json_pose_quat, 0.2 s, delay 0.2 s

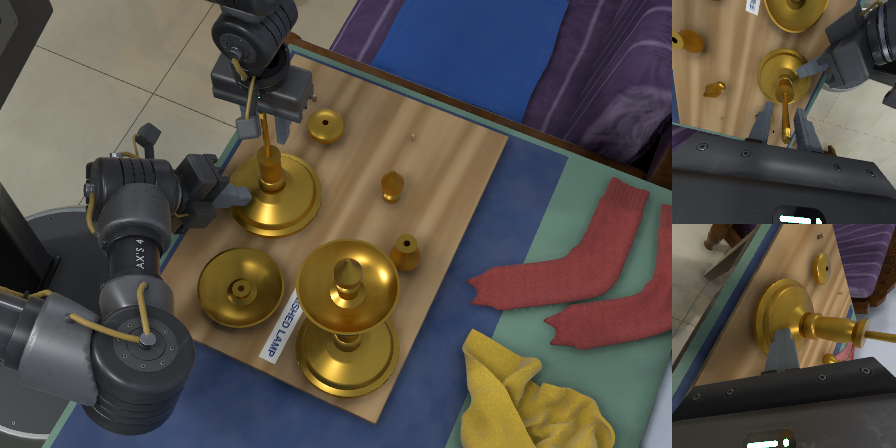R 400 72 829, 51 51 -69, 49 48 72, 0. L 436 113 957, 0 0 -100, -100 6 0, 30. Camera 710 -479 1983, -13 42 -90, 96 28 -1
{"right": {"position": [0.400, 0.072, 0.829], "rotation": [0.149, 0.355, 0.849, 0.362], "gripper": 0.000}, "left": {"position": [0.436, 0.113, 0.957], "rotation": [0.003, 0.686, -0.728, 0.000], "gripper": 0.030}}

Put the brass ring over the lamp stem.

{"right": {"position": [0.400, 0.072, 0.823], "rotation": [0.147, 0.356, 0.852, 0.356]}, "left": {"position": [0.444, 0.162, 0.947], "rotation": [0.043, 0.711, -0.701, 0.044], "gripper": 0.077}}
